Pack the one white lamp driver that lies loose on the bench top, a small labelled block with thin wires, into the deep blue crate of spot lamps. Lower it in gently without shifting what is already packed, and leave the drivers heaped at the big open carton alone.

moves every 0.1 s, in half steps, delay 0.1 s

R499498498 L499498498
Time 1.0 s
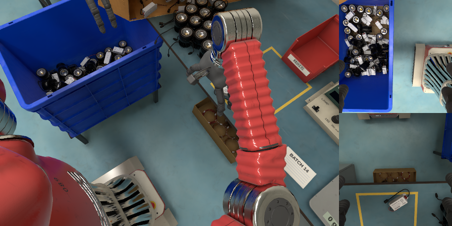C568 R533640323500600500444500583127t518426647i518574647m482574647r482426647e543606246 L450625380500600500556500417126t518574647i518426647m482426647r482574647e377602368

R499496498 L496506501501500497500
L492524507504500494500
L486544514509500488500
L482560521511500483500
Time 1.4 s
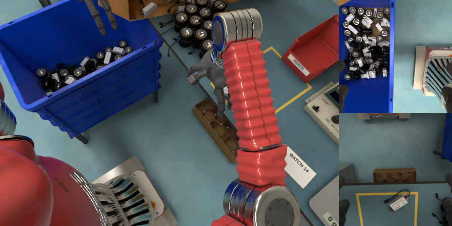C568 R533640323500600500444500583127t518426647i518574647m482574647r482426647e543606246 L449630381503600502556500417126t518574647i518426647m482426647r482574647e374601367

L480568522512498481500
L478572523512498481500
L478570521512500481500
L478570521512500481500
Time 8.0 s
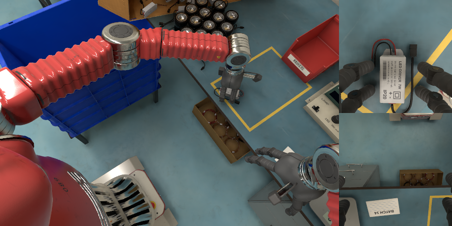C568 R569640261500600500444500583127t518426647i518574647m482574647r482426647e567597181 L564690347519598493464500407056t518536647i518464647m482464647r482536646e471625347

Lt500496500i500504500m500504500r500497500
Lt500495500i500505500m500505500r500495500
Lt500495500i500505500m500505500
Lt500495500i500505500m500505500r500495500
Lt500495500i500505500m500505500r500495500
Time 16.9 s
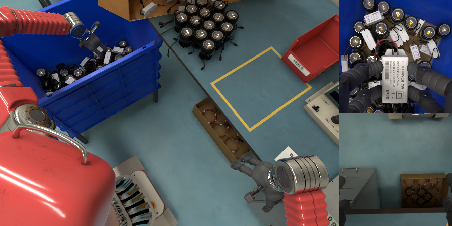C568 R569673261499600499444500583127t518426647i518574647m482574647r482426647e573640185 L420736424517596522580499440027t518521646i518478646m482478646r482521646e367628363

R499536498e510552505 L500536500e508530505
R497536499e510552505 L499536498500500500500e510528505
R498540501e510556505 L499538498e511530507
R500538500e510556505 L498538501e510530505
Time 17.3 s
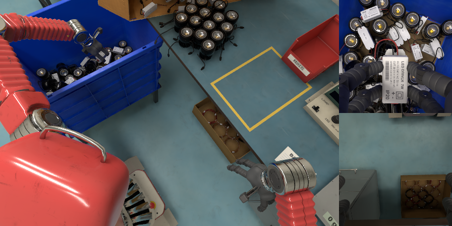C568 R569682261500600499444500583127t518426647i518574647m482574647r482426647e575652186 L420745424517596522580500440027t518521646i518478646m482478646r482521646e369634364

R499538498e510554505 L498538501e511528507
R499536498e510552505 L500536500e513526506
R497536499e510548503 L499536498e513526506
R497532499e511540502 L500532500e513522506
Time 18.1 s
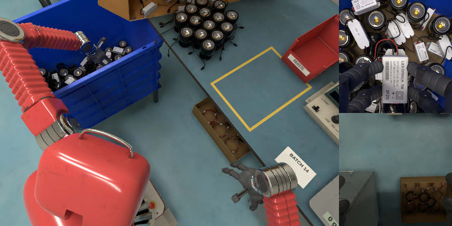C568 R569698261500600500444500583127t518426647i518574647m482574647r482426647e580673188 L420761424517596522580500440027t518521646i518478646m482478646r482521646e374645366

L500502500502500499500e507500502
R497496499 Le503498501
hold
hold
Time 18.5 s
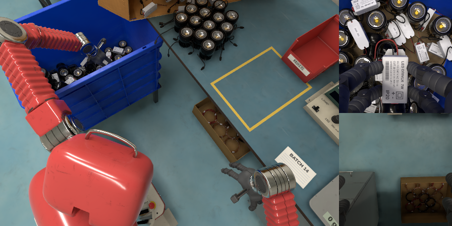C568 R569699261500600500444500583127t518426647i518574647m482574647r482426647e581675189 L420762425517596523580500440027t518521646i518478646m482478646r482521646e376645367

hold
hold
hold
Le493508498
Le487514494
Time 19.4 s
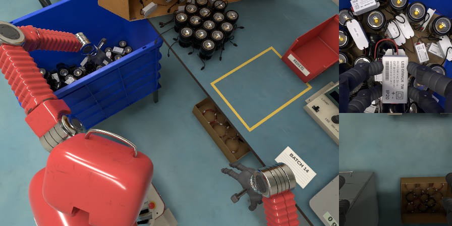C568 R569699261500600500444500583127t518426647i518574647m482574647r482426647e581675189 L421762425517596523580500440027t518521646i518478646m482478646r482521646e373648365

Le487514494
Le489516493
Le489516493
hold
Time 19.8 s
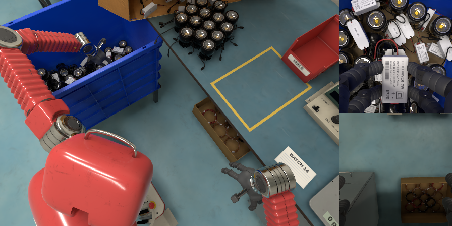C568 R569699261500600500444500583127t518426647i518574647m482574647r482426647e581675188 L420762425517596522580500440027t518521646i518478646m482478646r482521646e370652364

Le489514493
hold
Le489518493
hold
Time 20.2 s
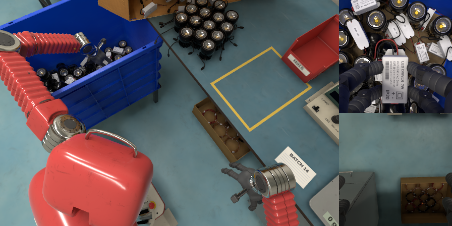C568 R569699261500600500444500583127t518426647i518574647m482574647r482426647e581675189 L421762425517596522580500440027t518521646i518478646m482478646r482521646e368654363

Le489518493
hold
Le491516493
Le491520493
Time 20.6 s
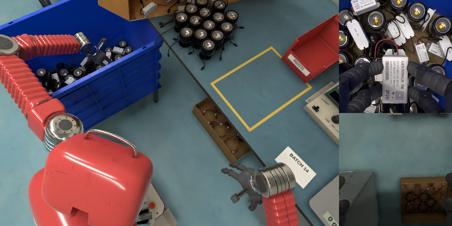C568 R569699261500600500444500583127t518426647i518574647m482574647r482426647e581675188 L421762425517596522580500440027t518521646i518478646m482478646r482521646e366658361

Le488520490
hold
Le494516494
hold
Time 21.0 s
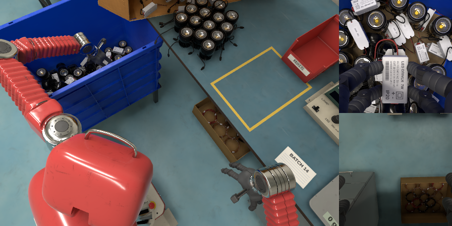C568 R569699261500600500444500583127t518426647i518574647m482574647r482426647e581675188 L420762425517596522580500440027t518521646i518478646m482478646r482521646e364661360

hold
hold
hold
hold
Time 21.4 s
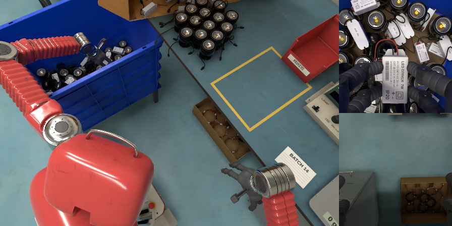C568 R569699261500600500444500583127t518426647i518574647m482574647r482426647e581676189 L420762424517596522580500440027t518521646i518478646m482478646r482521646e364663359

L516500498498500501500
L537506495
L561516493496500501500
L578524491495500504500
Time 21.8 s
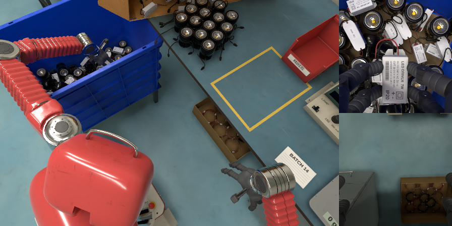C568 R569699261500600500444500583127t518426647i518574647m482574647r482426647e581676189 L424763424517596521580500440027t518521646i518478646m482478646r482521646e366664361

L580540492493498505500
L574558492495498504500
L556576495497500503500
L533588497e573526537
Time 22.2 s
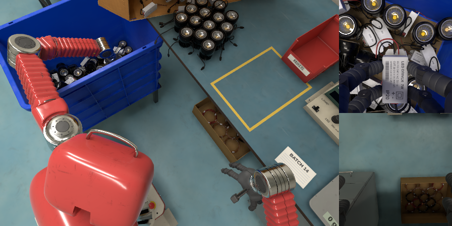C568 R569699261500600500444500583127t518426647i518574647m482574647r482426647e581676189 L441773422514598517580499441027t518521646i518478646m482478646r482521646e380668371

L516594498500500500500
L507590502
L497582497
L497562499
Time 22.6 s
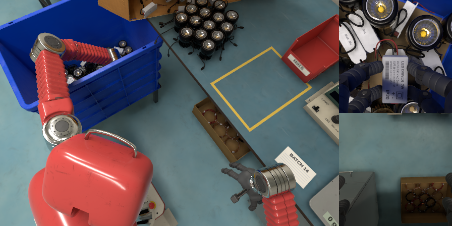C568 R569699261500600500444500583127t518426647i518574647m482574647r482426647e581675188 L446794422513598516580499440027t518521646i518478646m482478646r482521646e395675378

L497540499
L497526499
L499518498
L502514499
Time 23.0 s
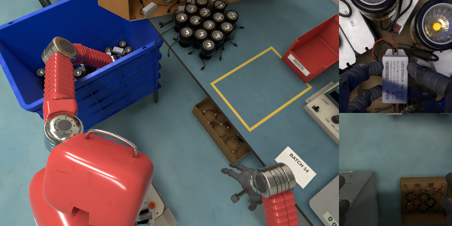C568 R569699261500600500444500583127t518426647i518574647m482574647r482426647e581675189 L446805422513598516580499440027t518521646i518478646m482478646r482521646e401681379

L500506500
L498500501
hold
hold
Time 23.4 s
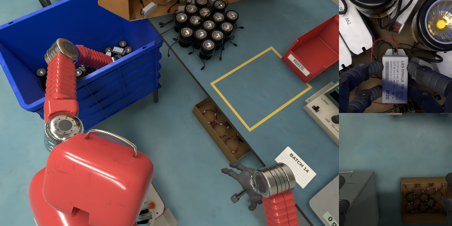C568 R569699261500600500444500583127t518426647i518574647m482574647r482426647e581675189 L446807422513598517580500440027t518521646i518478646m482478646r482521646e403683379

hold
hold
Lt500481492i500527489m500527489r500475489
Lt500492498i500512497m500512497r500489497
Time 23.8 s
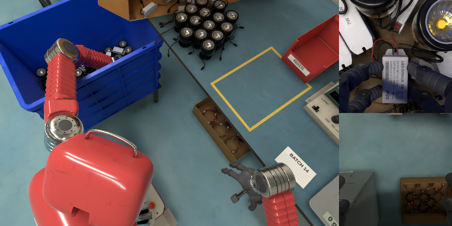C568 R569699261500600500444500583127t518426647i518574647m482574647r482426647e581675189 L446807422513598517580500440027t518521646i518478646m482478646r482521646e403683379

Lt500501500i500500501m500500501r500500501
Li500499500m500499500r500501500
hold
Lt500500499i500500499m500500499r500500499
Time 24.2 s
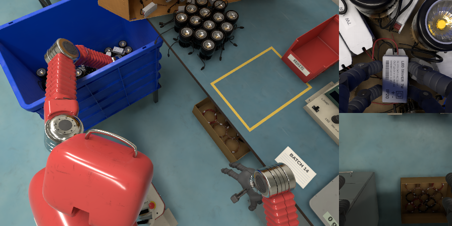C568 R569699261500600500444500583127t518426647i518574647m482574647r482426647e581675189 L446807422513598517580500440031t518523647i518476647m482476647r482523647e403683379

Lt500502499i500499499m500499499r500502499
Lt500506500i500495500m500495500r500506500
Lt500506500i500494500m500494500r500506500
Li500497500m500497500
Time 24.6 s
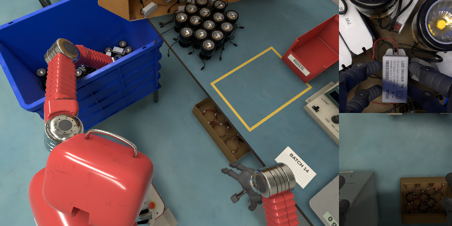C568 R569699261500600500444500583127t518426647i518574647m482574647r482426647e581675189 L446807422513598517580500440035t518525646i518474646m482474646r482525646e403683379

L499496498
L499482498
L500464500
L500438500
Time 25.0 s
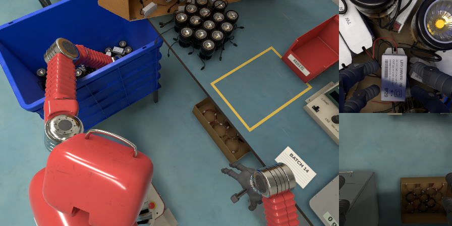C568 R569699261500600500444500583127t518426647i518574647m482574647r482426647e581675189 L446806422513598517580500440043t518529646i518471647m482471647r482529646e402682379

L500416500
L496400499499502498500
L490394502501504497500
L482396504503506497500
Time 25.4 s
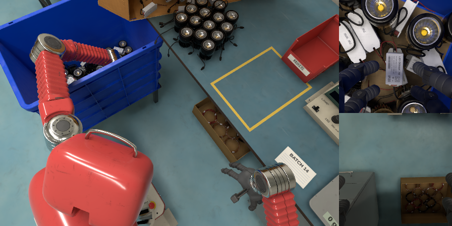C568 R569699261500600500444500583127t518426647i518574647m482574647r482426647e581675189 L446789422514598517580499440043t518529646i518471647m482471647r482529646e391674377

L477394506505508496500
L472396504504510494500
L469394503506510494500e430482453
L471396502506508494500e438490452
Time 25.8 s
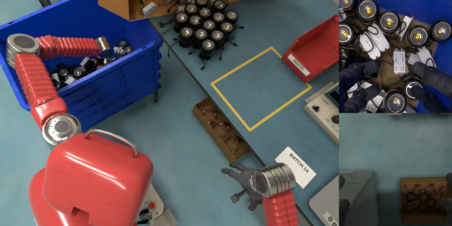C568 R569699261500600500444500583127t518426647i518574647m482574647r482426647e581675189 L441766423518597519576499435043t518529646i518471647m482471647r482529646e375666369

L473394501505508496500e445492454
L474396499505508496500
L475396496503508497500
L476398494503506497500
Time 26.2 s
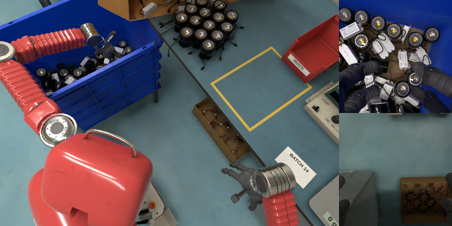C568 R569699261500600500444500583127t518426647i518574647m482574647r482426647e581675188 L435743423523595523572500431043t518529646i518471647m482471647r482529646e363664358

L476392494503506497500e471500466
L478392491503504497500e477502472
L479394489501504497500e484500478
L478392487501504497500e488498483
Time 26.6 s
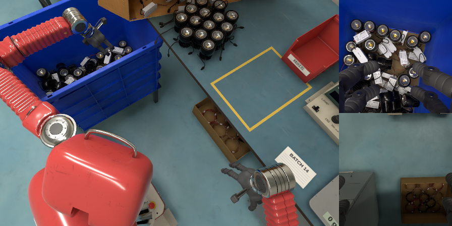C568 R569700261500600500444500583127t518426647i518574647m482574647r482426647e581675188 L430721422526594524569500428043t518529646i518471647m482471647r482529646e356663351

L478394487e491500488
L481400488e497498497
L484404485500500500500e500498500
L489424487e504496505
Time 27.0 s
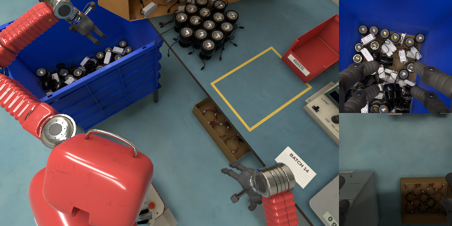C568 R569700261500600500444500583127t518426647i518574647m482574647r482426647e581675189 L426698419527593524568499426043t518529646i518471647m482471647r482529646e354663348

L492444490500500500500
L496466495
L497486497
hold
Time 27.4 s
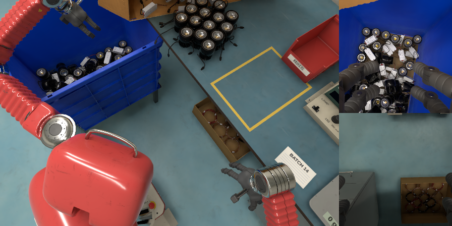C568 R569699261500600500444500583127t518426647i518574647m482574647r482426647e581676189 L424686417528593525568500426043t518529646i518471647m482471647r482529646e354662348

hold
hold
hold
hold
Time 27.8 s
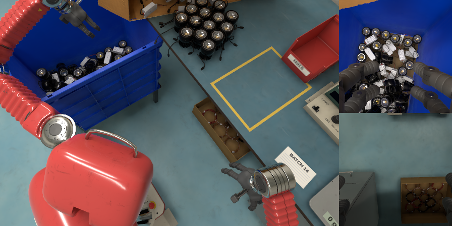C568 R569699261500600500444500583127t518426647i518574647m482574647r482426647e581676189 L424686417528593525568500426043t518529646i518471647m482471647r482529646e355662349

hold
hold
hold
hold
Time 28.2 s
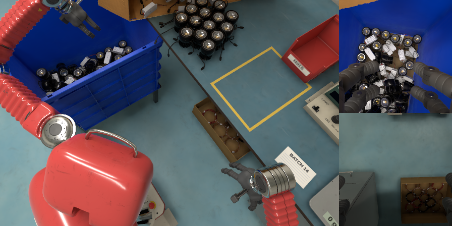C568 R569699261500600500444500583127t518426647i518574647m482574647r482426647e581676189 L424686417528593525568500426043t518529646i518471647m482471647r482529646e355662349

done
